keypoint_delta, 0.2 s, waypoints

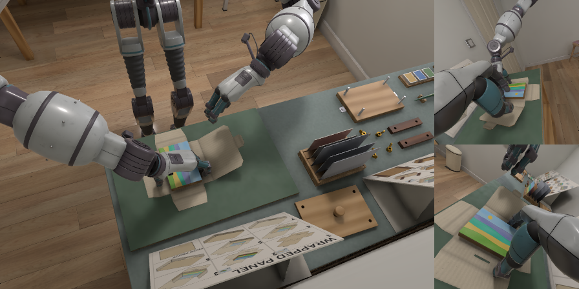R -38 908 409, 3 100 0, 93 -3 36, 119, tips 22 -12 151, 30 130 153, 6 131 155. L 62 787 573, -32 94 -14, 60 32 73, 30, tips 21 -33 153, 30 -83 155, 6 -84 154. Base. Camera 940, 7 86 50, 100 -8 0

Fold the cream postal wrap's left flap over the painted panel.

R503515500492496502493504501t501503501i500499500m498501500 L470506526505501492521499472t500500500i500499500m500501500 B500500500
